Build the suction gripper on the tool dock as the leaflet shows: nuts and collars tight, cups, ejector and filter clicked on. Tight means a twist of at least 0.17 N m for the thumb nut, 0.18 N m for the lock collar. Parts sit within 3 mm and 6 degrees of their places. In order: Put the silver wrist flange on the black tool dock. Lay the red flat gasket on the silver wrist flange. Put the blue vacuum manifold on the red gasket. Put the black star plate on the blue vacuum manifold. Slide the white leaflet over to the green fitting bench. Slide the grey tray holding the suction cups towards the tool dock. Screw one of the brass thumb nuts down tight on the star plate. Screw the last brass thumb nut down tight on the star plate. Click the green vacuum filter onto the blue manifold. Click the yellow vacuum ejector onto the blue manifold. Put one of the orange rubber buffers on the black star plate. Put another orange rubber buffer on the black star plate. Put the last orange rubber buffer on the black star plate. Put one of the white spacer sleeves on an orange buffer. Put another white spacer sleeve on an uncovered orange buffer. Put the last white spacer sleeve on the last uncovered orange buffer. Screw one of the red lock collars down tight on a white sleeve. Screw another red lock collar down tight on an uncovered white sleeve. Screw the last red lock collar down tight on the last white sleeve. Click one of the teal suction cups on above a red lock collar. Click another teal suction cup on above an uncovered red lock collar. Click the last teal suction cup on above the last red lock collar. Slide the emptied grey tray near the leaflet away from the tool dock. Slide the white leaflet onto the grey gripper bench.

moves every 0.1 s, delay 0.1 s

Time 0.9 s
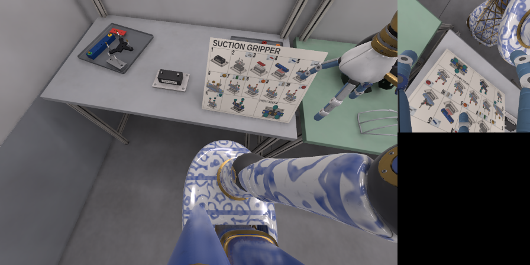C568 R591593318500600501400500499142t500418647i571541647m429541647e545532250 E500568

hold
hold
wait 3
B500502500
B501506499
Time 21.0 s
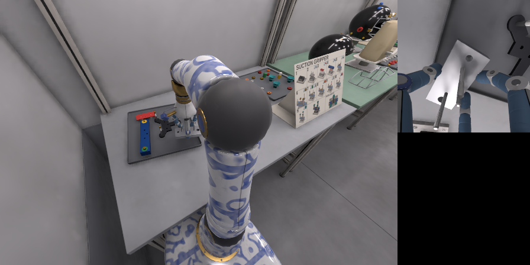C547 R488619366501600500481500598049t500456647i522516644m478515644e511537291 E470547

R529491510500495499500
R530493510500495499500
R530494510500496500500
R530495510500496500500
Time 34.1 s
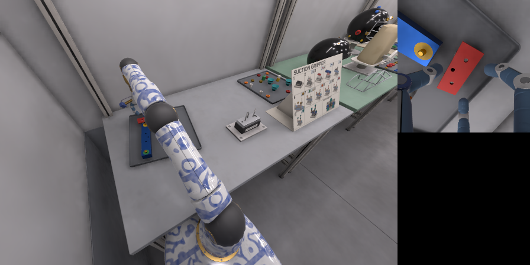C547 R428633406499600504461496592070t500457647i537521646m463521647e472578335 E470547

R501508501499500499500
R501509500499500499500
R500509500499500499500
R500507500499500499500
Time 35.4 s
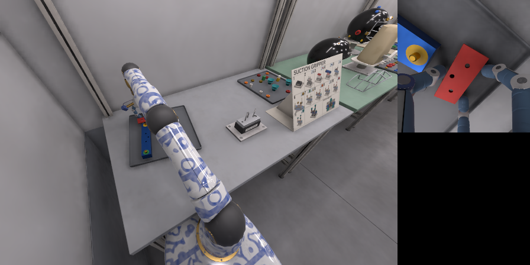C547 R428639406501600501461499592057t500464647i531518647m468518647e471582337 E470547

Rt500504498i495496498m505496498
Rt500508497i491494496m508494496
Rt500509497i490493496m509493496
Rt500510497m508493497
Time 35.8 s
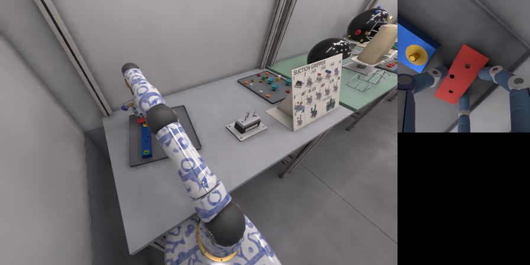C547 R428639406501600501461499592050t500465646i527517645m473517646e471582337 E470547

Rt500511498i495494499
Ri497493499m504494499
Rt500510498m502494499
Rt500509497i494494498m506495498
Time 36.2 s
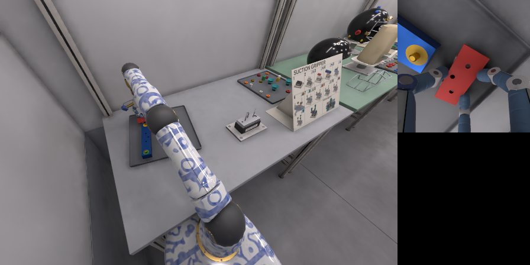C547 R428639406501600501461499592046t500466647i525516645m475516645e471582337 E470547

hold
hold
R500498500
R500496500
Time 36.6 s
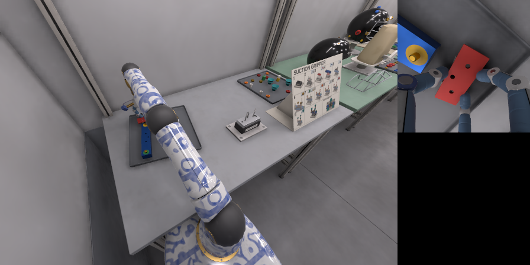C547 R428639406501600501461499592045t500466646i524516645m477516645e471582337 E470547

R501494500501500500500
R500492500501500501500
R500491500501500501500t500509498m504494498
R500491500502500501500
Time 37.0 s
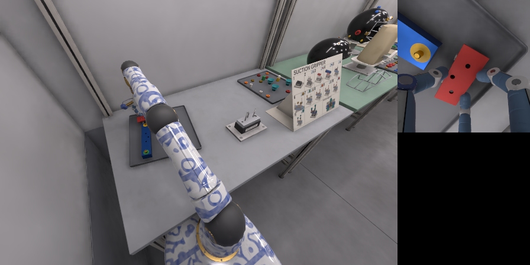C547 R428636406500600502461498592045t500466646i524516645m477516645e471581337 E470547

R500492500
R500494500
R500497501
hold
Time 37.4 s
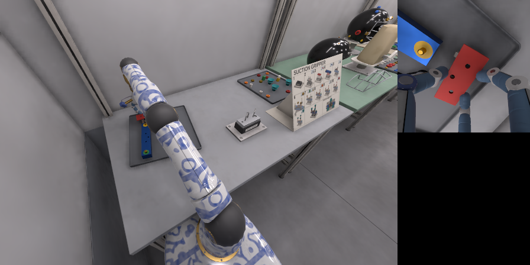C547 R428633406500600504461496592045t500466646i523516645m477516645e472579336 E470547

hold
hold
R501489498502501502500i496494498m503493498
R503478496504502503500e503478484
R507470494505505503500
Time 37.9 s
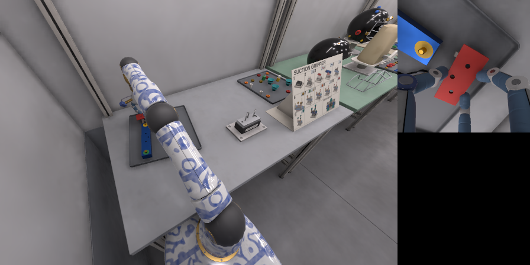C547 R428631405498600505462495592045t500466647i523516645m477516645e472577334 E470547

R511469493504509502500
R517473493501513502500
R520482494499515501500
R521490496497517501500
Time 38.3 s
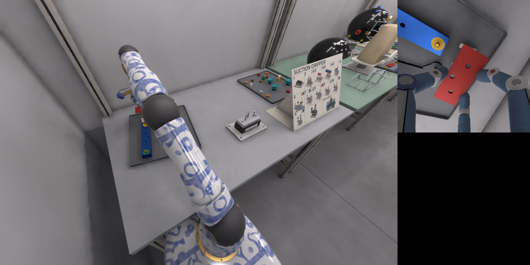C547 R433618403495599511474489596045t500465647i523516645m476515645e476566327 E470547

R522492496497518501500
R523493497497517500500
R522494497498517500500
R523495497498517500500i497493498
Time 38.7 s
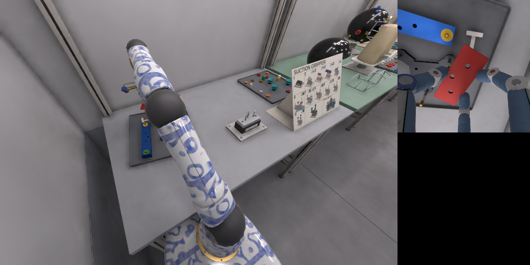C547 R442615401496600508500492600045t500465647i523516645m476515645e480560324 E470547

R523495496498517500500
R524496497498517500500
R524496497498517500500
R524497498498517500500
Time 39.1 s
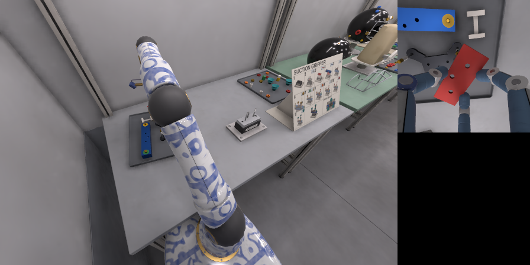C547 R452613400497600506526495596045t500465647i524516645m476515645e483556320 E470547

R524497498498517500500
R525497497498517500500
R524497497499517500500
R523498497499517500500
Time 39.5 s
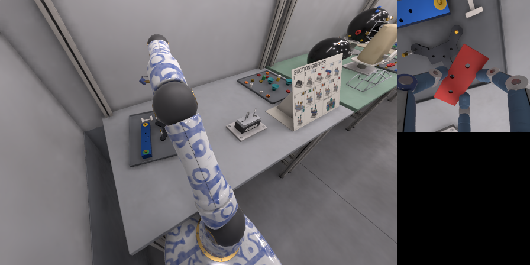C547 R463611399498600504550498587045t500465647i524516645m476515645e487553318 E470547

R523497497499517500500
R524497497499517500500
R524497497499518500500
R524497497499517500500
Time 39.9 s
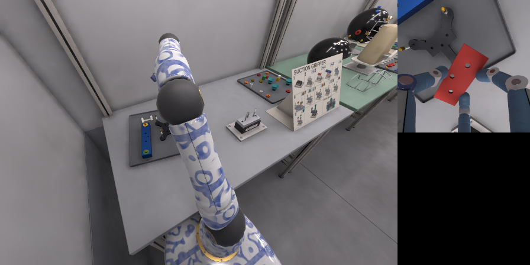C547 R473610397498600503571499570045t500465647i524516645m476515645e490550315 E470547

R524498496500517500500
R523498496500517500500
R523498496499517500500
R524498497499517500500
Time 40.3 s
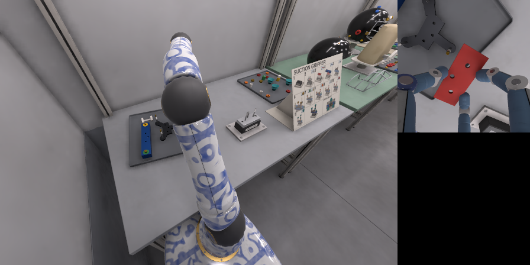C547 R483609396498600503587500549044t500465647i524515645m476515645e493547313 E470547

R525498497499517499500
R525498497500517499500
R525498497500517500500
R526498496500517500500t500510497i498494499
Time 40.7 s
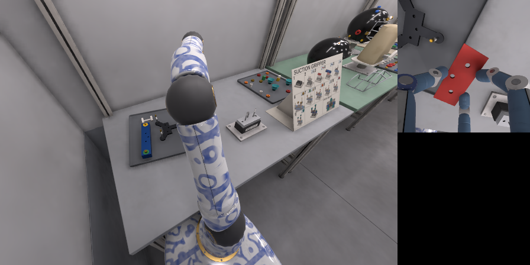C547 R494609395499600502597500525044t500465647i523515645m476515645e496546311 E470547

R525499496499518500500
R525498496499518500500
R525497496500517500500
R527497496500517500500
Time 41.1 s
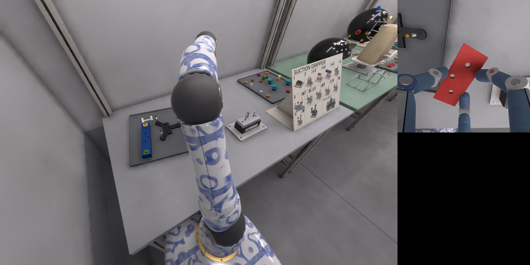C547 R507608393499600502600501495044t500465647i523515645m477515645e499545310 E470547

R528498496500517500500
R528499497500517499500
R528498497500517499500
R529499496500517500500
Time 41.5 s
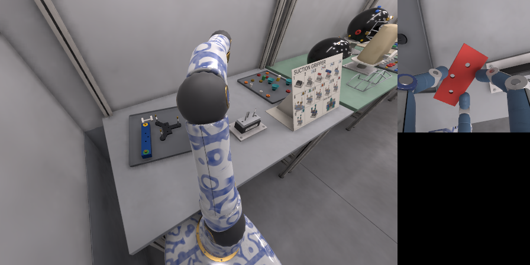C547 R517607392500600502596501472044t500465647i523515645m477515645e501544310 E470547

R530500496500517500500m502493499
R530500496500517500500e502502505
R532499497500517500500
R533499497500517500500
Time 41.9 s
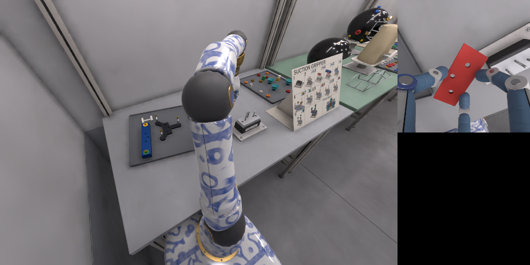C547 R530607390500600502586501448044t500465647i523515645m476515645e503544311 E470547

R534500496500517500500
R535500497501517500500
R537500497501517500500
R540502497500517500500
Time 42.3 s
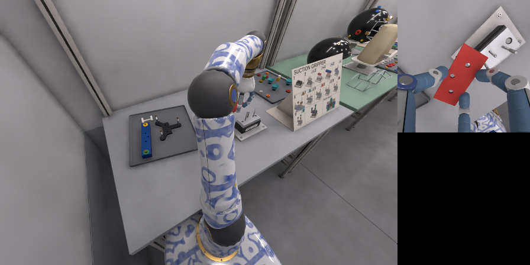C547 R545607389500600503570502428044t500465647i523515645m476515645e506546315 E470547

R539505498500516500500
R527508500500510500500
R514509502500504500500
R504506502
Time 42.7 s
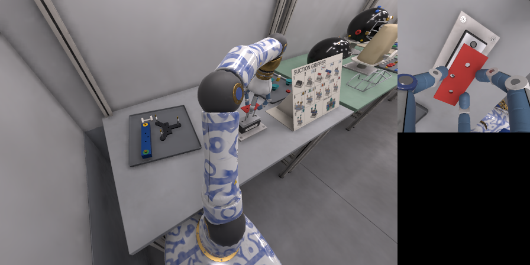C547 R561609388499600502552502414044t500465647i523515645m476515645e511550323 E470547

hold
R500500500501500499500i499494499m502492498
hold
R500500500500500500500
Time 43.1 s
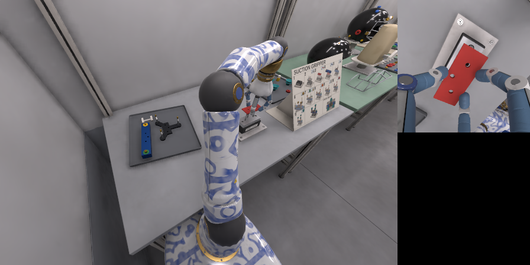C547 R562611389500600503551503414044t500465647i523515645m476515645e511549323 E470547

hold
hold
R499500499500500498500
R498501499500500496500
